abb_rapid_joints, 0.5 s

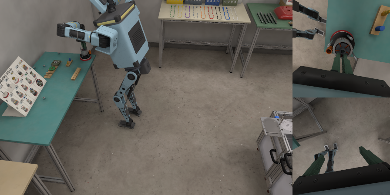R joints -11 117 19 135 98 -64 54, 330 -332 992, -1 1 -100, 0 -100 -1, 110. L joints 119 12 -115 101 -83 66 6, 421 16 927, 0 0 -100, 98 17 0, 8. Torso joints 467. Base. Camera -827 1626 2107, 25 -67 -70, -94 -34 -2
T_ROB_R: MoveAbsJ [-11.3,117.0,18.9,135.1,98.4,-63.8,54.4], vmax, fine, tool0;
T_ROB_R: g_MoveTo 110.0;
T_ROB_L: MoveAbsJ [119.4,12.0,-114.7,101.2,-83.5,66.4,5.6], vmax, fine, tool0;
T_ROB_L: g_MoveTo 8.0;
Set_torso [467.0];
Set_base [0.0,0.0,0.0];

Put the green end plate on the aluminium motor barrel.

T_ROB_R: MoveAbsJ [-11.4,117.2,19.0,135.1,98.4,-63.7,54.5], vmax, fine, tool0;
T_ROB_L: MoveAbsJ [123.0,17.0,-112.1,102.0,-79.7,70.3,0.5], vmax, fine, tool0;
T_ROB_L: g_MoveTo 9.0;
